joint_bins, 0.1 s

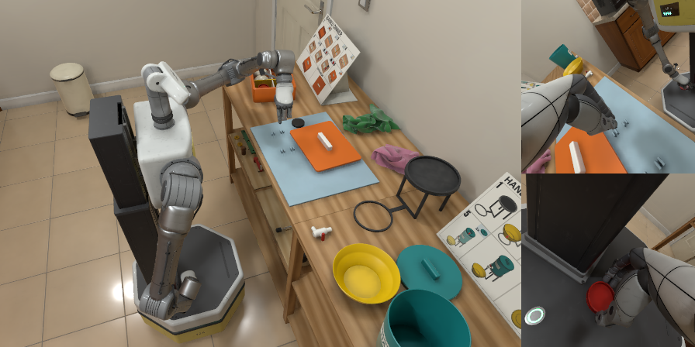R joints -24 29 -58 66 -86 17 52, -7 -118 276, 0 0 -100, -4 100 0, 53, tips 12 10 134, 26 80 136, 7 78 135, -11 44 65. L joints 60 53 -25 122 113 -88 -22, 497 117 994, 0 -4 -100, 23 97 -4, 0, tips 17 -42 135, 18 -55 136, 7 -47 75, -11 -44 67. Torso joints 585. Base. Camera 83 -1002 1919, 20 66 -72, 96 -28 0

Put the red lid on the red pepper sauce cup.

128 129 127 130 127 127 130 95 128 128 128 128 128 128 128 128 128 128 128 128 128 128 128 128 128 128 128 0 128 122 126 128 134 126 128 128 128 128 128 128 128 128 128 128
